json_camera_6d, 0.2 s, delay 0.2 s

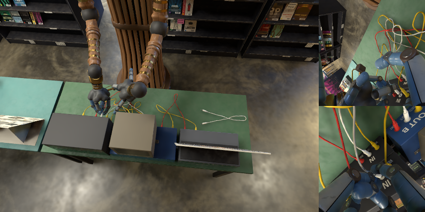R -371 43 1237, -1 85 53, -8 52 -85, 0, tips 0 16 153, 11 -1 179, 0 -24 111, -10 -1 178. L -232 -96 1206, -46 -6 89, 82 34 45, 26, tips 0 23 163, 144 0 160, 0 -23 163, -143 0 160. Base. Camera 2061, -3 -41 -91
{"right": {"position": [-0.371, 0.043, 1.237], "rotation": [0.997, 0.053, -0.061, -0.080, 0.524, -0.848], "gripper": 0.000, "thumb": [0.000, 0.016, 0.153], "index": [0.011, -0.001, 0.179], "middle": [0.000, -0.024, 0.111], "ring": [-0.010, -0.001, 0.178]}, "left": {"position": [-0.232, -0.096, 1.206], "rotation": [0.330, -0.937, 0.113, 0.824, 0.345, 0.449], "gripper": 0.026, "thumb": [0.000, 0.023, 0.163], "index": [0.144, 0.000, 0.160], "middle": [0.000, -0.023, 0.163], "ring": [-0.143, 0.000, 0.160]}, "base": [0.000, 0.000, 0.000]}

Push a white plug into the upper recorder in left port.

{"right": {"position": [-0.372, 0.047, 1.235], "rotation": [0.997, 0.053, -0.061, -0.080, 0.524, -0.848], "gripper": 0.000, "thumb": [0.000, 0.019, 0.150], "index": [-0.005, 0.001, 0.169], "middle": [0.000, -0.026, 0.113], "ring": [0.006, 0.000, 0.169]}, "left": {"position": [-0.232, -0.096, 1.206], "rotation": [0.330, -0.937, 0.113, 0.824, 0.345, 0.449], "gripper": 0.026, "thumb": [0.000, 0.023, 0.163], "index": [0.146, 0.000, 0.157], "middle": [0.000, -0.023, 0.162], "ring": [-0.146, 0.000, 0.157]}, "base": [0.000, 0.000, 0.000]}
